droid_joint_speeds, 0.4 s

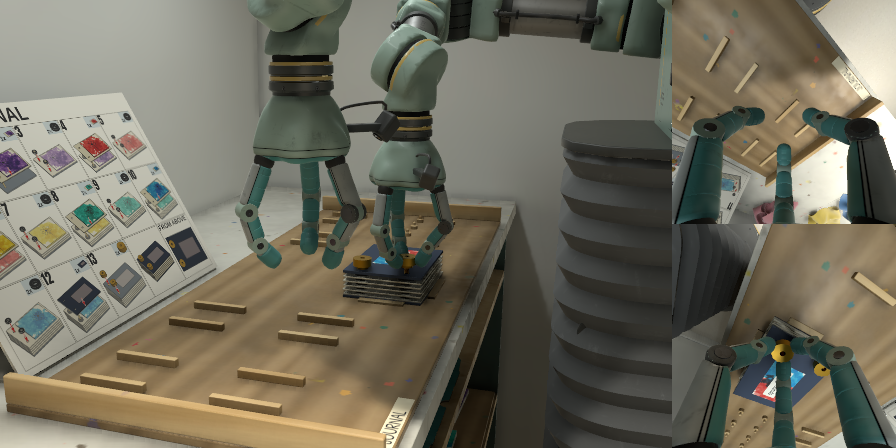R joints 97 4 -107 104 -112 86 -106, 400 57 72, 0 0 -100, 100 -1 0, 19, tips 0 -19 147, 15 8 147, -15 8 147. L joints 121 52 -129 113 -102 84 -169, 446 301 138, -1 0 -100, -95 30 1, 48, tips 0 32 147, 28 -16 146, -28 -16 147. Torso joints 331. Base. Camera 201 937 325, 31 -92 -23, -95 -32 0

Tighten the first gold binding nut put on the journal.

[-0.01, -0.01, -0.01, -0.01, -0.01, -0.01, 0.00, 0.97, 0.000, -0.005, 0.002, 0.007, 0.002, 0.005, -0.004, 0.004, 0.005, 0.00, 0.00, 0.00, 0.00, 0.00, 0.00, 0.00, 0.66, 0.000, 0.000, 0.000, 0.000, 0.000, 0.000, 0.000, 0.000, 0.000, 0.000, 0.000, 0.000, 0.000]
